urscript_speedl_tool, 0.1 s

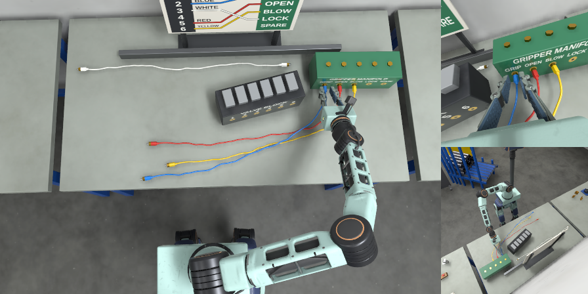R 378 1271 464, -2 60 80, 100 0 2, 25. Base. Camera 1352, 0 98 20, 100 0 0

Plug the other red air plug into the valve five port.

speedl(in_tool([0.050, -0.079, -0.207, 0.25, -0.03, -0.19]), a=5)
rq_move(210)
set_base([0.000, 0.000, 0.00])
